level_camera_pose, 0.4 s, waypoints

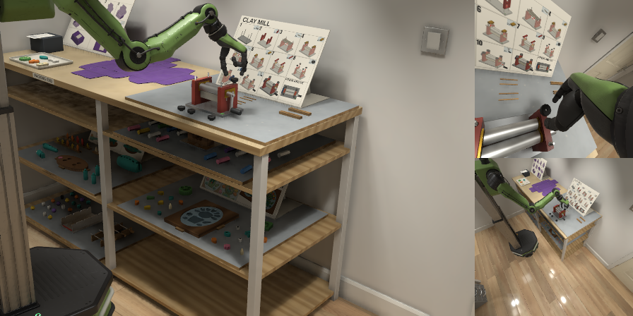R 5 497 1980, 0 100 0, 98 0 19, 24, tips 15 20 124, 15 74 125, 6 44 74, -10 40 66. Base. Camera 652, 1 38 92, 100 -3 0
R501624745500600500598500519024t500500500i500500500m500500500r500500500 B500500500

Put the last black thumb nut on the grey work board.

R502624746500600500598500520024m500500499
